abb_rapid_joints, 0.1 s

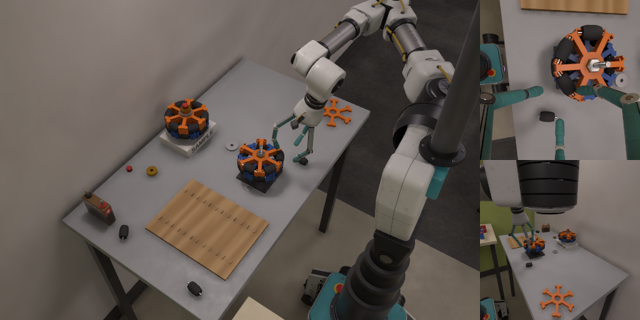R joints 101 55 -95 136 -98 80 -64, 380 -120 913, 22 10 -97, 80 -58 12, 62, tips 0 -38 200, 33 19 200, -33 19 199. Torso joints 305. Base. Camera 15 735 1931, 35 -55 -76, -84 -54 0
MoveAbsJ [101.4,55.5,-94.7,135.7,-98.0,80.3,-63.6], vmax, fine, tool0;
g_MoveTo 62.4;
Set_thumb [0.0,-37.7,199.5];
Set_index [32.6,18.6,199.5];
Set_middle [-32.7,18.7,199.4];
Set_torso [304.9];
Set_base [0.0,0.0,0.0];

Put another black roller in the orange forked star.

MoveAbsJ [101.1,60.7,-98.1,132.2,-93.2,83.2,-66.2], vmax, fine, tool0;
g_MoveTo 64.0;
Set_thumb [0.0,-38.2,199.6];
Set_index [33.4,19.0,199.6];
Set_middle [-33.6,19.2,199.4];
Set_torso [303.9];
Set_base [-0.1,0.0,0.0];
